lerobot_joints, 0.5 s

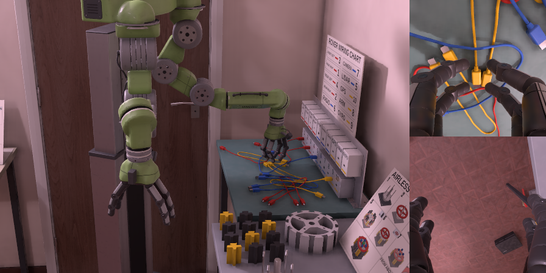R joints 63 5 75 39 105 165 38, 296 -618 265, 0 0 -100, 100 7 0, 126, tips 18 -74 147, 18 74 147, -18 74 147, -18 -74 147. L joints 22 -31 76 46 36 -111 67, 414 336 46, -1 0 -100, -59 -81 0, 21, tips 19 19 147, 18 -18 147, -18 -19 147, -18 19 147. Torso joints 822. Base. Camera 847 -1629 918, -33 87 -37, 93 36 1
{"right_j1.pos": 62.9, "right_j2.pos": 4.7, "right_j3.pos": 74.6, "right_j4.pos": 38.9, "right_j5.pos": 104.8, "right_j6.pos": 165.0, "right_j7.pos": 37.9, "right_grip.pos": 100, "right_thumb_x.pos": 18.4, "right_thumb_y.pos": -73.8, "right_thumb_z.pos": 146.7, "right_index_x.pos": 18.4, "right_index_y.pos": 73.7, "right_index_z.pos": 146.7, "right_middle_x.pos": -18.4, "right_middle_y.pos": 73.7, "right_middle_z.pos": 146.7, "right_ring_x.pos": -18.4, "right_ring_y.pos": -73.7, "right_ring_z.pos": 146.7, "left_j1.pos": 22.4, "left_j2.pos": -31.3, "left_j3.pos": 76.2, "left_j4.pos": 45.6, "left_j5.pos": 35.6, "left_j6.pos": -110.9, "left_j7.pos": 67.4, "left_grip.pos": 17, "left_thumb_x.pos": 18.6, "left_thumb_y.pos": 18.5, "left_thumb_z.pos": 146.7, "left_index_x.pos": 18.4, "left_index_y.pos": -18.4, "left_index_z.pos": 146.8, "left_middle_x.pos": -18.4, "left_middle_y.pos": -18.7, "left_middle_z.pos": 146.8, "left_ring_x.pos": -18.4, "left_ring_y.pos": 18.5, "left_ring_z.pos": 146.8, "t1.pos": 821.9, "forward.pos": 0.0, "left.pos": 0.0, "turn_left.pos": 0.0}

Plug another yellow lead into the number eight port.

{"right_j1.pos": 62.8, "right_j2.pos": 4.7, "right_j3.pos": 74.6, "right_j4.pos": 38.9, "right_j5.pos": 104.8, "right_j6.pos": 165.0, "right_j7.pos": 37.9, "right_grip.pos": 100, "right_thumb_x.pos": 18.4, "right_thumb_y.pos": -73.8, "right_thumb_z.pos": 146.7, "right_index_x.pos": 18.4, "right_index_y.pos": 73.6, "right_index_z.pos": 146.7, "right_middle_x.pos": -18.4, "right_middle_y.pos": 73.6, "right_middle_z.pos": 146.7, "right_ring_x.pos": -18.4, "right_ring_y.pos": -73.6, "right_ring_z.pos": 146.7, "left_j1.pos": 22.4, "left_j2.pos": -30.8, "left_j3.pos": 75.6, "left_j4.pos": 45.4, "left_j5.pos": 35.3, "left_j6.pos": -110.2, "left_j7.pos": 67.0, "left_grip.pos": 17, "left_thumb_x.pos": 18.6, "left_thumb_y.pos": 18.8, "left_thumb_z.pos": 147.3, "left_index_x.pos": 18.4, "left_index_y.pos": -18.6, "left_index_z.pos": 147.0, "left_middle_x.pos": -18.4, "left_middle_y.pos": -19.0, "left_middle_z.pos": 146.6, "left_ring_x.pos": -18.4, "left_ring_y.pos": 18.5, "left_ring_z.pos": 146.9, "t1.pos": 821.9, "forward.pos": 0.1, "left.pos": 0.1, "turn_left.pos": 0.0}
